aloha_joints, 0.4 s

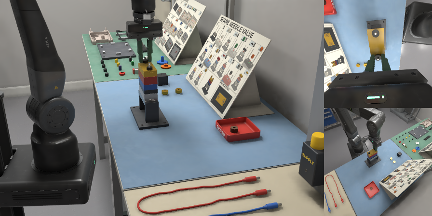R joints -35 2 94 0 84 -66, 358 131 202, 0 0 -100, -98 -20 0, 18. Torso joints 380. Base. Camera 363 -1150 598, 3 91 -41, 100 -4 -1
[-0.614, 0.036, 1.637, 0.000, 1.469, -1.157, 0.17, 0.380, 0.000, 0.000, 0.000]

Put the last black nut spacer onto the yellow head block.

[-0.615, 0.038, 1.646, 0.000, 1.457, -1.156, 0.14, 0.380, 0.000, 0.000, 0.000]
